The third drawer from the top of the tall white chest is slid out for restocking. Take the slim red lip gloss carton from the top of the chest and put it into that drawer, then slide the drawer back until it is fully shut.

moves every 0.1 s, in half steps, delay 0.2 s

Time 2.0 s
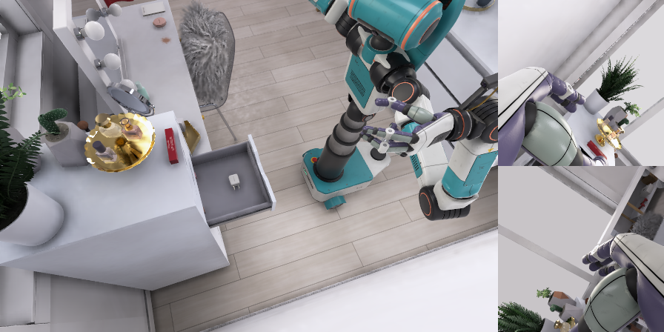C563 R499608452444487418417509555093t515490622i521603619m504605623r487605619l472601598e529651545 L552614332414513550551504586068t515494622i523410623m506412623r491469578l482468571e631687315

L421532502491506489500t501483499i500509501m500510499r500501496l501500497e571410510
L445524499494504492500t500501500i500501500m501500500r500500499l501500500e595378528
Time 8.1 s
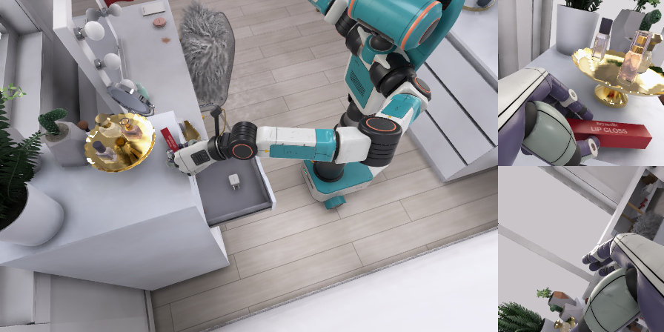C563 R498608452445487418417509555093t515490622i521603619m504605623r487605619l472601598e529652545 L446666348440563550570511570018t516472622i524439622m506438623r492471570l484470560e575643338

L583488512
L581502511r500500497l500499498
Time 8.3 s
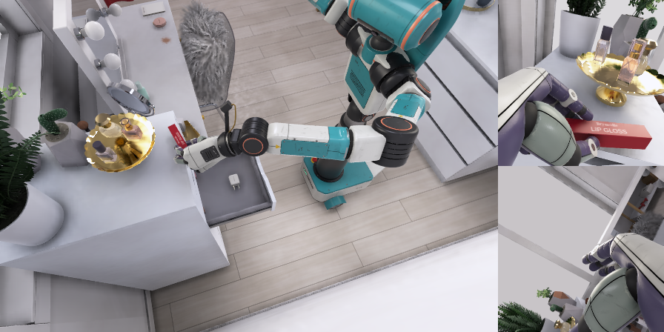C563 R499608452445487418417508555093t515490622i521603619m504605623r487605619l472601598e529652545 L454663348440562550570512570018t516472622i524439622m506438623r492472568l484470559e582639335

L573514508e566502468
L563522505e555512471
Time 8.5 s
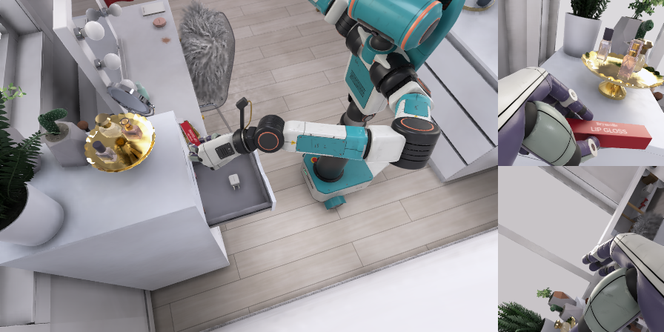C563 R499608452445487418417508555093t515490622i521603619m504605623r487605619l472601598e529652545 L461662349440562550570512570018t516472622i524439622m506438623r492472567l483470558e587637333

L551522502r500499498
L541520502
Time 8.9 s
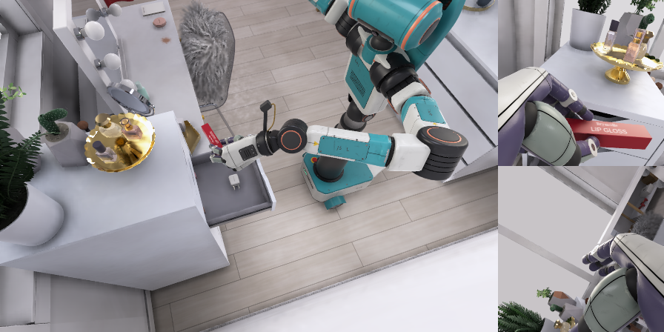C563 R499608452445487418417508555093t515490622i521603619m504605623r487605619l472601598e529652545 L475667350440563550570512570018t516472622i524439622m506438623r492471565l483469556e602639326

hold
hold
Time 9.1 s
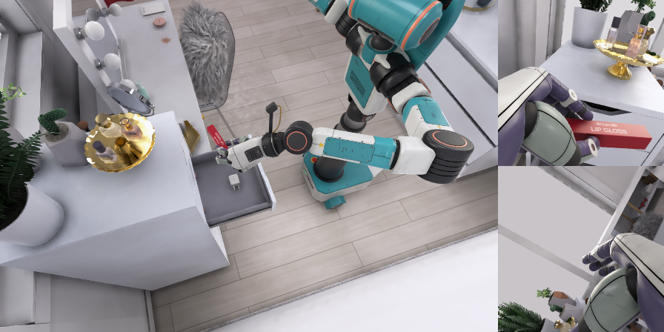C563 R499608452445487418417508555093t515490622i521603619m504605623r487605619l472601598e529652545 L477669350440563550570512570018t516472622i524439622m506438623r492471564l483469556e604640325

L501498501
hold
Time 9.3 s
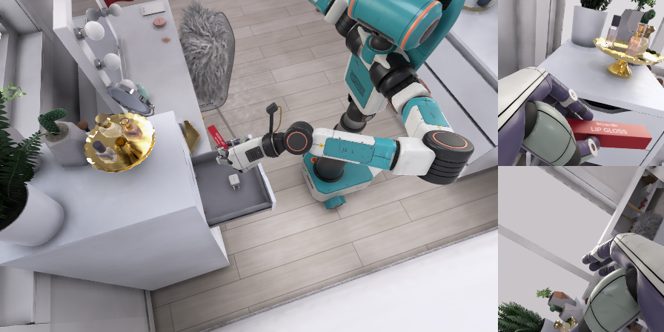C563 R499608452444487418417509555093t515490622i521603619m504605623r487605619l472601598e529652545 L477669350440563550571512570018t516472622i524439622m506438623r492471564l483469556e603640325

hold
L501500496
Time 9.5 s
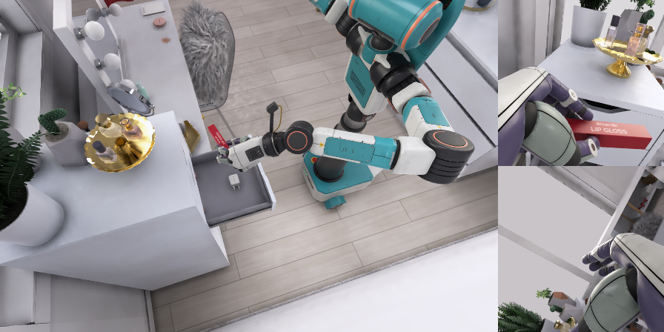C563 R499608452444487418417508555093t515490622i521603619m504605623r487605619l472601598e529652545 L477669350440563550571512570018t516472622i524439622m506438623r492471564l483469556e603640326

L502500494
hold
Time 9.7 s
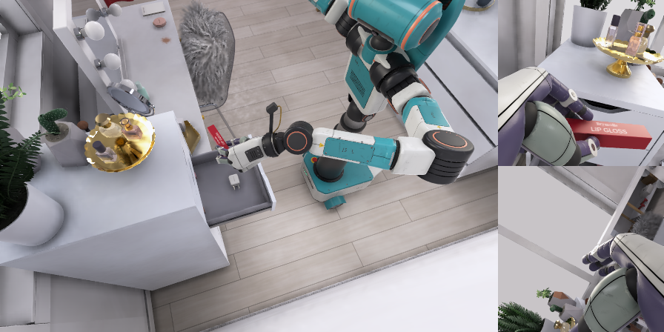C563 R499608452444487418417509555093t515490622i521603619m504605623r487605619l472601598e529652545 L477669350440563550571511570018t516472622i524439622m506438623r492471564l483469556e603640325

hold
L500498503
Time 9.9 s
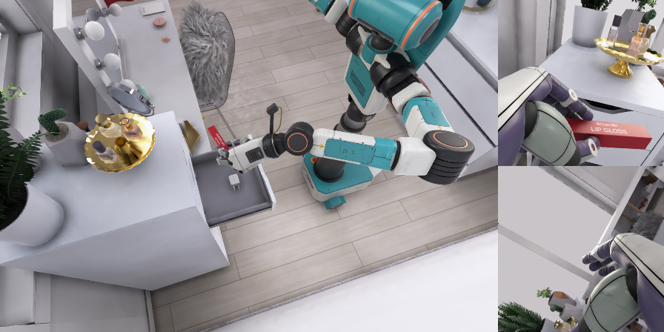C563 R499608451445487418417508555093t515490622i521603619m504605623r487605619l472601598e529652545 L477669349440563550570512570018t516472622i524439622m506438623r492471564l483469556e604640325

hold
R501502501e496508499 L499502501
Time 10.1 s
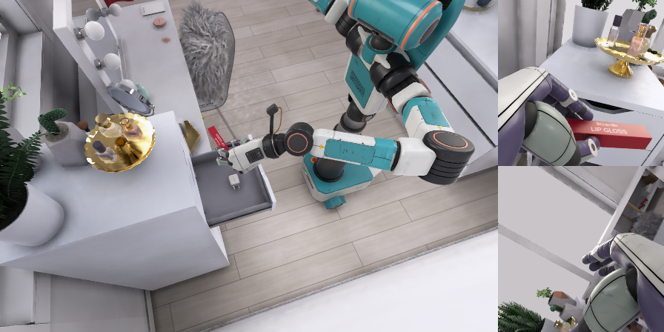C563 R498608452445487418417509555093t515490622i521603619m504605623r487605619l472601598e529652545 L477669349440563550570511570018t516472622i524439622m506438623r492471564l483469556e604640325

R500516500e484530488 L499516499e497504503
R496532499e473552479 L499534499501500499500e498514506
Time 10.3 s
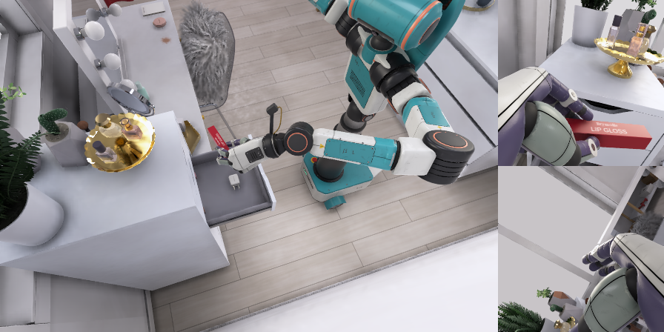C563 R499608452445487418417508555093t515490622i521603619m504605623r487605619l472601598e529652545 L477669349440563550570512570018t516472622i524439622m506438623r492471564l483469556e603640325

R496546499e470564479 L497546500e497526503
R497550500e475564483 L499550501e497532500
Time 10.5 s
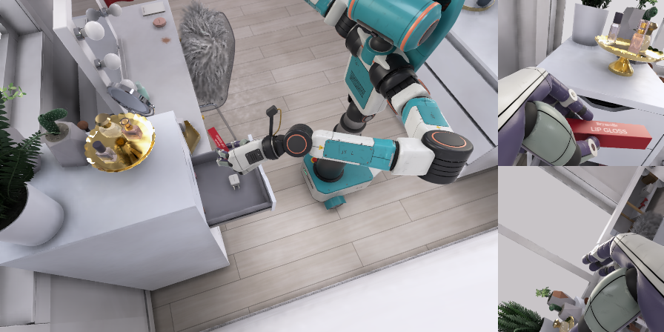C563 R498612451445487418417509555093t515490622i521603619m504605623r487605619l472601598e526658543 L477673349441563550571511570018t516472622i524439622m506438623r492471564l483469556e603642326

R500542500500500500500e481552486 L501540501e500532500
R503540500e481550486 L501540501e499536499
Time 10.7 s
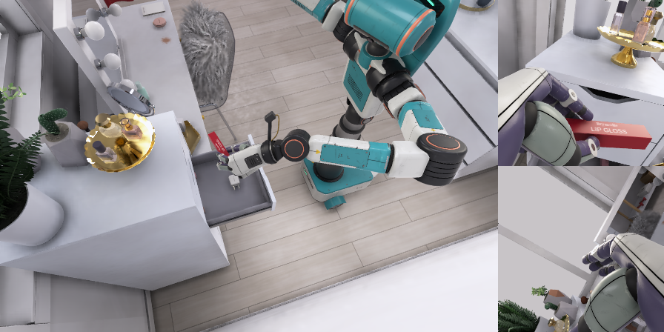C563 R498618451444487418417509555093t515490622i521603619m504605623r487605619l472601598e523665541 L476679349441563550571510570018t516472622i524439622m506438623r492471564l483469556e603645326

R503538500e481550486 L501540501m500508497r500500498e500536497
R501536501e482546487 L500536500e501534499
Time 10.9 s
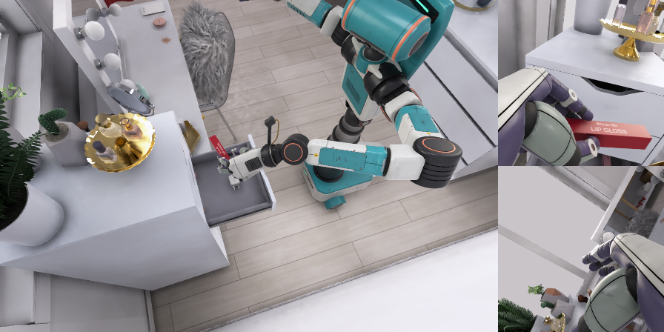C563 R498623451444487418417509555093t515490622i521603619m504605623r487605619l472601598e521671539 L476684349441563550571511570018t516472622i524439622m506438623r492471564l483469556e602649326

R504530501e484542485 L503528500e503532500
R504520501e483534483 L504518501e504528501
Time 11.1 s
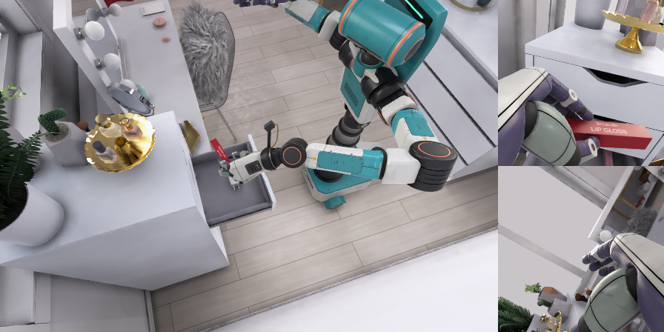C563 R498627451444487418417509555093t515490622i521603619m504605623r487605619l472601598e519676538 L476688349440563550570511570018t515472622i524439622m506438623r492471564l483469556e602653326

R504504501499500501500e489516488 L504502501e504510501
Le501498501
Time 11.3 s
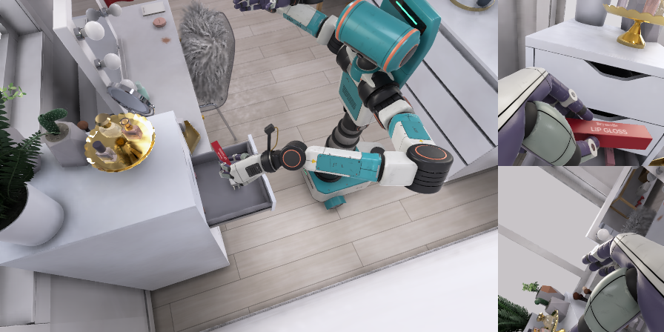C563 R498630452444487418417509555093t515490622i521603619m504605623r487605619l472601598e517680536 L477691349441563550570511570018t515472622i524439622m506438623r492471564l483469556e603657326

hold
L500504500500500500500
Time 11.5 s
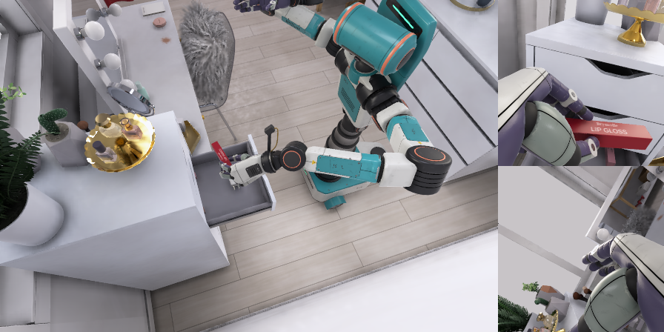C563 R498629452445487418417508555093t515490622i521603619m504605623r487605619l472601598e516681535 L477690349440563550571511570018t515472622i524439622m506438623r492471564l483469556e603657326

hold
L499506501
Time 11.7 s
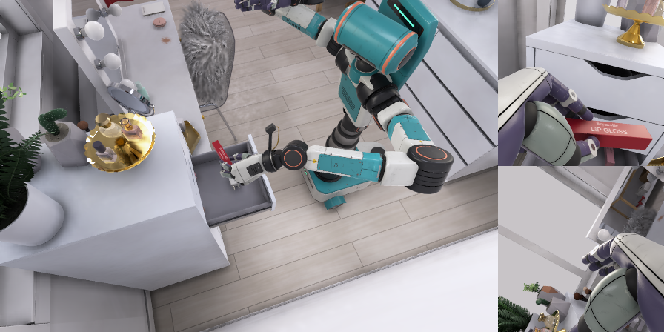C563 R499629452444487418417508555093t515490622i521603619m504605623r487605619l472601598e516680535 L477690349440563550571511570018t515472622i524439622m506438623r492471564l483469556e603656326

L492520506498500496500
L481542510496498489500
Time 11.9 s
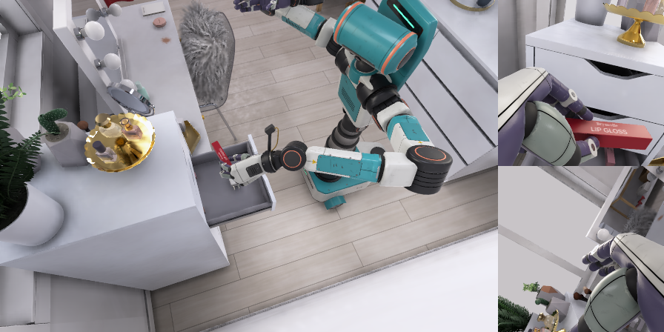C563 R499629452445487418417508555093t515490622i521603619m504605623r487605619l472601598e516681535 L477691349440563550571511570018t515472622i524439622m506438623r492471564l483469556e603657326

L472564513496496486500
L467578516496494483500
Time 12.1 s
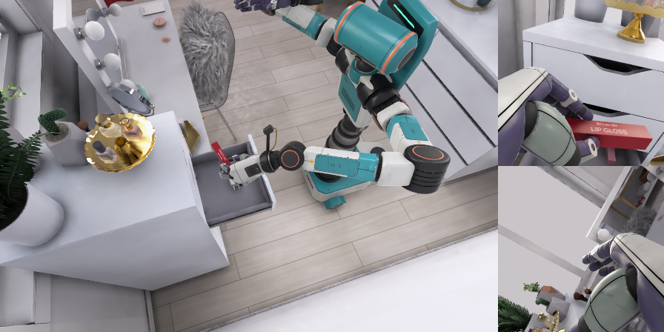C563 R499629452444487418417508555093t515490622i521603619m504605623r487605619l472601598e516681535 L475695350443566549571509570018t515472622i524439622m506438623r492471564l483469556e599656327

L466588515494494479500
L464594516493496481500e430522516
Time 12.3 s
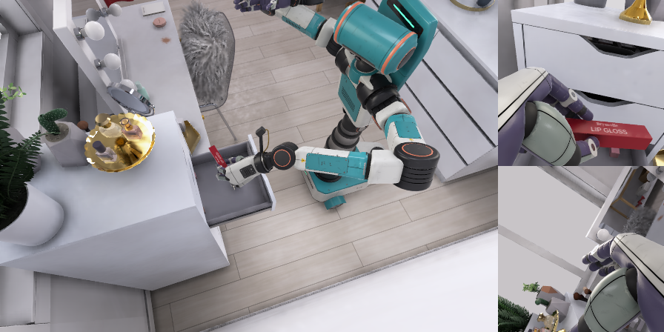C563 R499629452444487418417508555093t515490622i521603619m504605623r487605619l472601598e516681535 L471704352446570547570505572018t515472622i524439622m506438623r492471564l483469556e593656329

L466596515495496488500e435546504
L467596511498498493500
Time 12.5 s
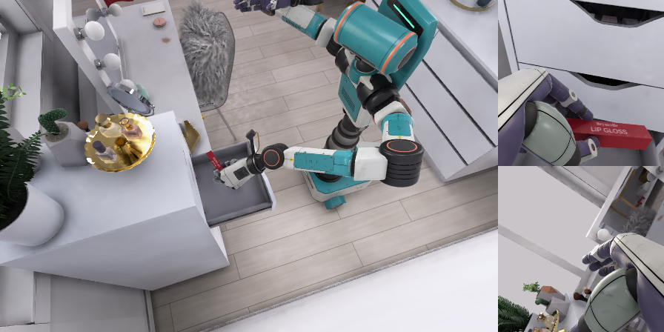C563 R499629452444487418417508555093t515490622i521603619m504605623r487605619l472601598e516680535 L467715354451575544569502572018t515472622i524439622m506438623r492471564l483469556e585658331

L471592509
L475584510
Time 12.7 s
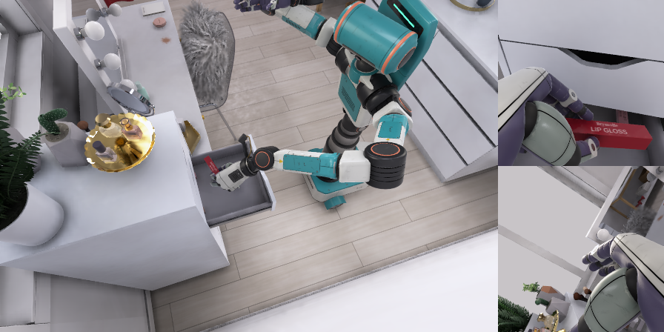C563 R499630452444487418417508555093t515490622i521603619m504605623r487605619l472601598e516680535 L463726355453577543568500573018t515472622i524439622m506438623r492471564l483469556e578664332

L478574507
L482562505
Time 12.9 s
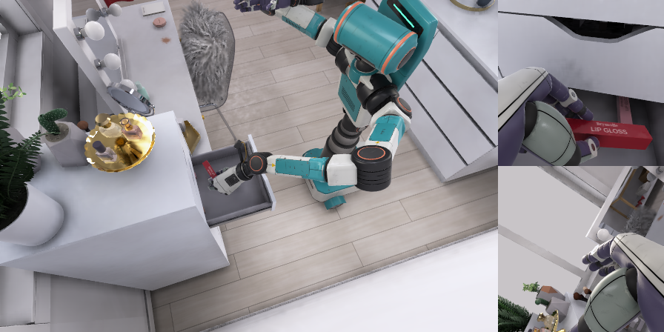C563 R499630452444487418417508555093t515490622i521603619m504605623r487605619l472601598e516680535 L460736356454577543568500573018t515472622i524439622m506438623r492471564l483469556e573669332

L486550504
L490538502
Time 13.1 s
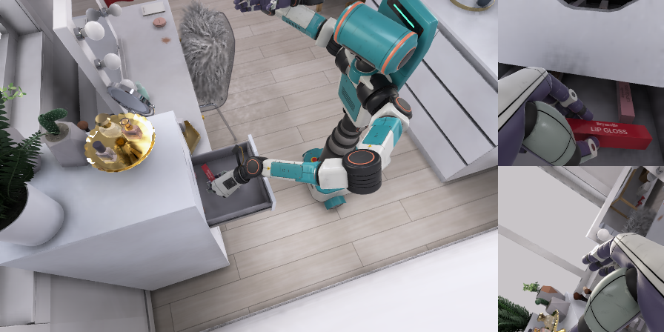C563 R499630452444487418417508555093t515490622i521603619m504605623r487605619l472601598e516680535 L458743357453577543568500573018t515472622i524439622m506438623r492471564l483469556e570674332

L493528502
L494520500500498500500
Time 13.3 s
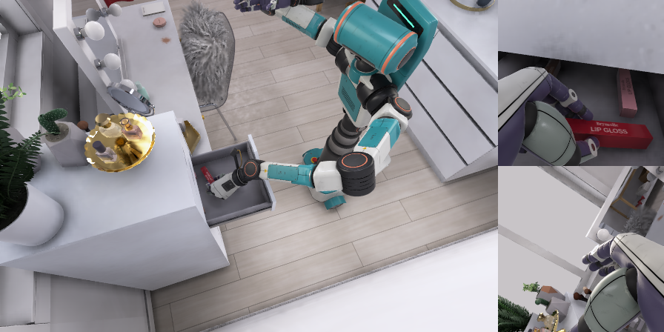C563 R499629452444487418417508555093t515490622i521603619m504605623r487605619l472601598e516680535 L457748357453577543568500573018t515472622i524439622m506438623r492471564l483469556e568678332

L497510500
hold
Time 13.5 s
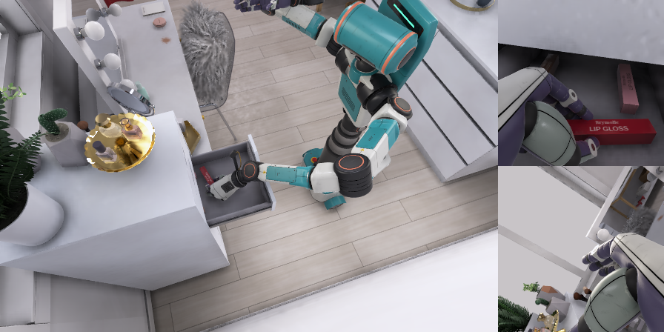C563 R499629452444487418417508555093t515490622i521603619m504605623r487605619l472601598e516680535 L456749357453577543568500573018t515472622i524440622m507438623r492471564l483469556e567680333

hold
Lt500488496i499504499m500505498r500500499
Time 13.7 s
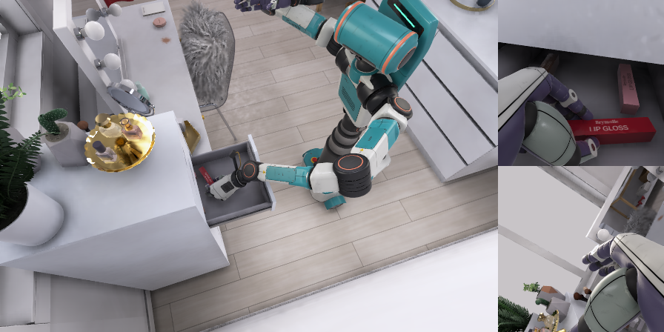C563 R499629452444487418417508555093t515490622i521603619m504605623r487605619l472601598e517680536 L456749357453577543568501574018t515472622i524440622m507438623r492471564l483469556e567680333

L501504501t500497500i500501500m500501500r500500499
Lt500501500i500499500m500499500r499500500
L500502500r499500500
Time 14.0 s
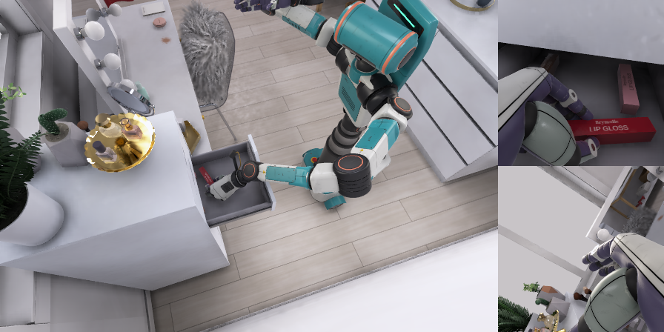C563 R499629452445487418417508555093t515490622i521603619m504605623r487605619l472601598e517681536 L456750357453577543568501574018t515472622i524440622m507438623r492471564l483469556e567680333

Lt500500499i500498500m500498500r500500499
L500500500i500498500r501500500
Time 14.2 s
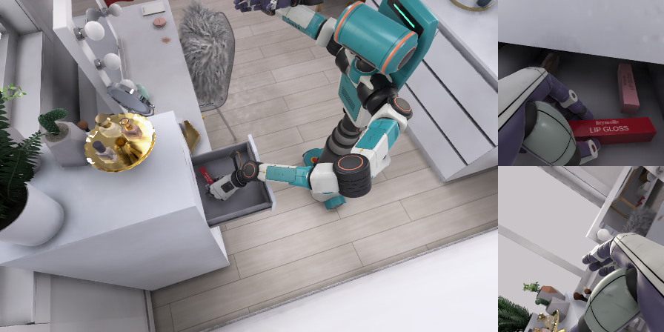C563 R499630452444487418417508555093t515490622i521603619m504605623r487605619l472601598e517681536 L456750357453577543568501574021t515474623i524440622m507438622r492471564l483469556e567680333

Lt500502499i500496500m500494500l500500501
L503496500t500506500i500491501m499487501r499499506l500501504
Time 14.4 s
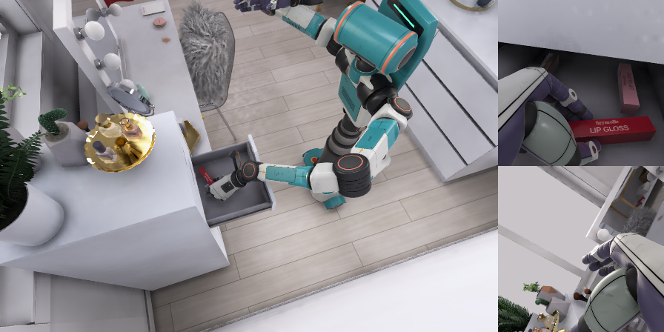C563 R499630452444487418417508555093t515490622i521603619m504605623r487605619l472601598e517681536 L456750357453577543568501574022t515475622i524439622m507438622r492471564l483469556e567680333

L506482500t500509500i500487501m499482501r499499507l499500509
L510464498t500507500i500489500r499500505l500501508
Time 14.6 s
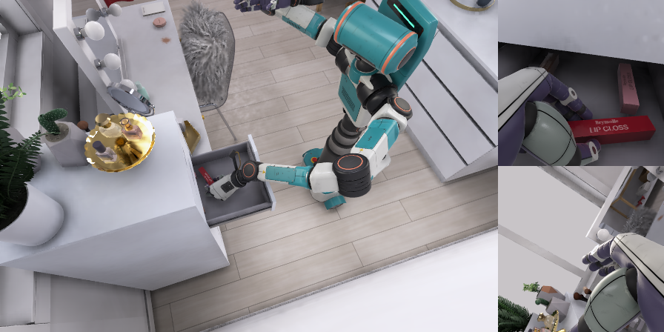C563 R499630452444487418417508555093t515490622i521603619m504605623r487605619l472601598e516681535 L456750357453577543568500574023t515475622i524437622m507437622r493471564l483469556e567680333

L518444497t500503500i500493500m500496500r500500505l500499508
L527430497r500500505
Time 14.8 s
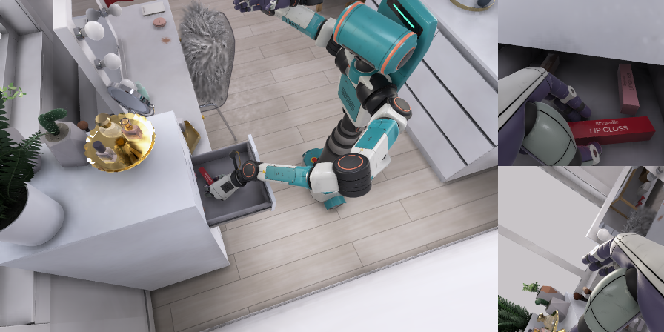C563 R498630452444487418417508555093t515490622i521603619m504605623r487605619l472601598e516681535 L456748357453577543568500574037t515480622i524430623m506426623r492471569l483469560e568678333

R499500501 L541424499i500498500r500499503l500498504
L558424501r499499502l500499502
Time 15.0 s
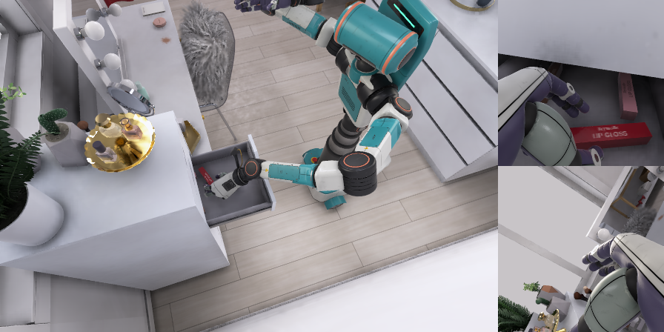C563 R499629451445487418417508555093t515490622i521603619m504605623r487605619l472601598e517680535 L459742357453577543568501574046t515483622i524424623m506420623r492471572l482470565e570674332

L577440504497494495500m500501500r499499502l500499502
L591460506494486489500l500499502
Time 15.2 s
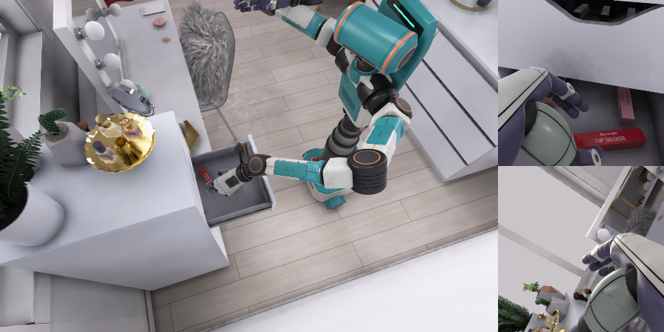C563 R498630452445487418417508555093t515490622i521603619m504605623r487605619l472601598e517681535 L464732356453577543568501574046t515483622i524423623m506422623r492470576l482468568e580666329

L597480508494484489500r500499501
L601492506494484489500
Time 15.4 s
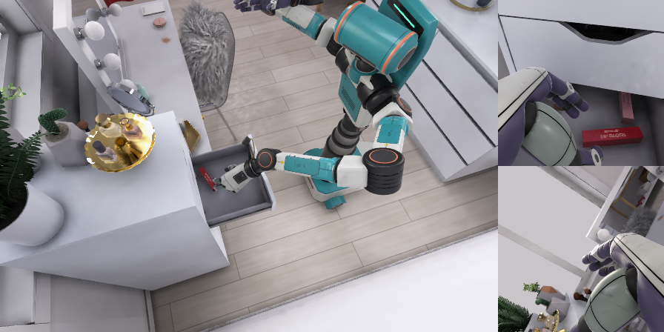C563 R499629452445487418417508555093t515490622i521603619m504605623r487605619l472601598e517681536 L471727356453578541566500575046t515483622i524422623m506422623r491470577l482468568e583664329

L604498506494486489500
L601500509495488490500
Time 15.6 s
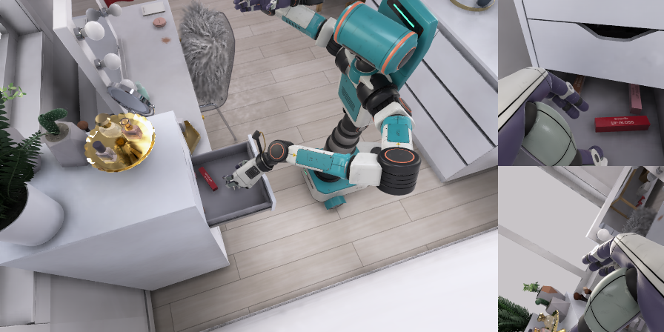C563 R499629452445487418417508555093t515490622i521603619m504605623r487605619l472601598e516681535 L481724357453581536561500579046t515483622i524422623m506422623r491469578l482467569e591661327

L601500509496486489500
L600502508495486488500l500500501
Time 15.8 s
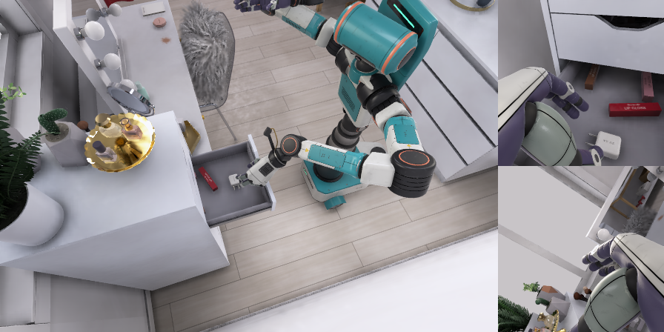C563 R499629452445487418417508555093t515490622i521603619m504605623r487605619l472601598e516681535 L496724358455584531556500583046t515483622i524422623m506422623r491469578l482467570e602661324

L590510507494486489500
L575522505494486489500
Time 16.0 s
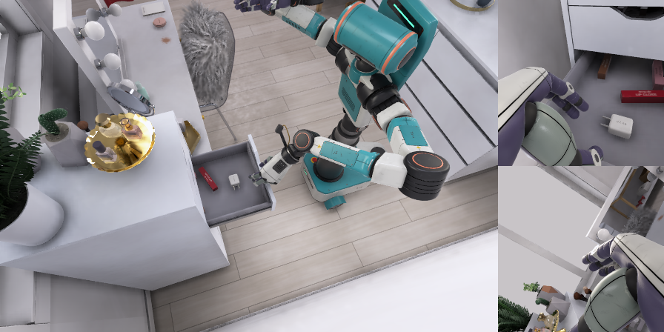C563 R499629452445487418417508555093t515490622i521603619m504605623r487605619l472601598e516680535 L507724358456586527551499586046t515483622i524422623m506422623r491469578l482467570e608661322

L555540504497490492500
L537554501
